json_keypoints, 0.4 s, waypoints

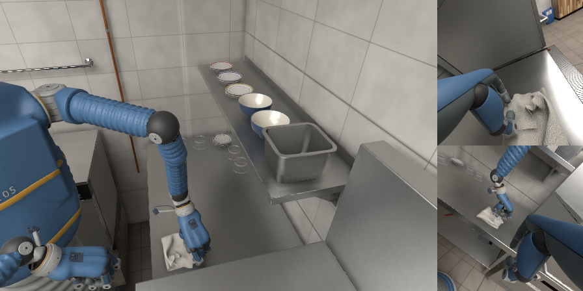R 392 45 1055, 0 0 -100, 64 76 0, 13, tips 29 48 176, 31 103 179, 11 70 119, -19 65 107. L 540 395 860, 0 0 -100, -91 40 0, 12, tips 30 -48 176, 32 -101 179, 11 -70 120, -18 -65 106. Camera 1019 -175 2003, -42 70 -58, 86 52 0
{"right": {"points": [392.5, 45.4, 1174.9, 381.7, 32.8, 1054.9, 402.7, 57.8, 1054.9], "thumb": [29.4, 47.6, 176.3], "index": [31.3, 102.8, 178.5], "middle": [11.1, 69.6, 119.5], "ring": [-18.6, 64.8, 106.7]}, "left": {"points": [539.9, 394.8, 979.9, 525.5, 401.1, 859.8, 555.0, 388.1, 859.9], "thumb": [29.5, -47.8, 176.3], "index": [31.9, -101.3, 178.8], "middle": [11.0, -70.5, 120.0], "ring": [-18.2, -64.6, 106.4]}}

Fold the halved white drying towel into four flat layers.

{"right": {"points": [392.3, 45.3, 1174.8, 381.4, 32.6, 1054.8, 402.6, 57.8, 1054.7], "thumb": [29.3, 47.8, 176.3], "index": [31.2, 102.6, 178.5], "middle": [11.1, 69.5, 119.5], "ring": [-18.5, 64.6, 106.0]}, "left": {"points": [538.6, 394.6, 975.9, 525.2, 401.0, 855.9, 552.6, 388.6, 856.0], "thumb": [29.6, -49.3, 175.8], "index": [31.9, -101.7, 178.6], "middle": [10.0, -70.5, 119.8], "ring": [-18.7, -64.6, 106.5]}}
